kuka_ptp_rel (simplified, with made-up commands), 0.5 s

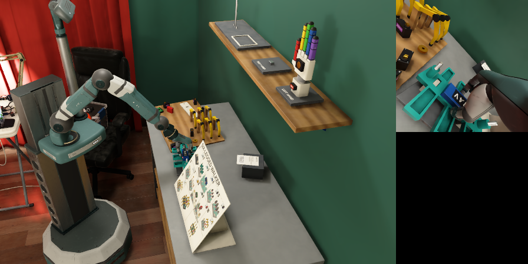R joints -38 39 100 3 -9, 542 390 72, 8 -6 -99, 70 71 1, 20, tips 15 24 124, 15 72 126, 6 45 63. Torso joints 602. Base. Camera 1499 -716 1258, -50 64 -58, 78 62 0

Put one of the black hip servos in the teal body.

PTP_REL {A1 -0.07, A2 -0.85, A3 0.08, A4 0.75, A5 0.05}
GRIP(25.1)
SET_thumb({thumb_x 0.0, thumb_y -1.9, thumb_z 0.0})
SET_index({index_x 0.0, index_y 0.5, index_z 0.0})
SET_middle({middle_x 0.0, middle_y -1.1, middle_z 9.5})
